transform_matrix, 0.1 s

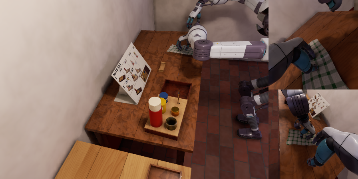R 676 -331 174, 0 0 -100, 65 76 0, 70, tips 21 13 153, 30 103 154, 6 103 154. L 741 -174 21, 0 0 -100, -98 19 0, 31, tips 21 -32 153, 30 -83 154, 6 -82 154. Base. Camera 572 1423 1027, 31 -66 -69, -94 -31 -13
right matrix: -0.764 0.645 -0.001 0.676 0.645 0.764 0.002 -0.331 0.002 0.001 -1.000 0.174; gripper: 0.070; thumb: 0.021 0.013 0.153; index: 0.030 0.103 0.154; middle: 0.006 0.103 0.154
left matrix: -0.188 -0.982 0.000 0.741 -0.982 0.188 0.000 -0.174 0.001 0.000 -1.000 0.021; gripper: 0.031; thumb: 0.021 -0.032 0.153; index: 0.030 -0.083 0.154; middle: 0.006 -0.082 0.154
base: 0.000 0.000 0.000

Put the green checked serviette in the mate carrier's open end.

right matrix: -0.764 0.645 -0.002 0.677 0.645 0.764 0.002 -0.331 0.003 0.001 -1.000 0.173; thumb: 0.021 0.012 0.153
left matrix: -0.188 -0.982 0.001 0.742 -0.982 0.188 0.000 -0.174 0.000 -0.001 -1.000 0.017; gripper: 0.022; thumb: 0.021 -0.035 0.153; index: 0.030 -0.079 0.154; middle: 0.006 -0.077 0.154
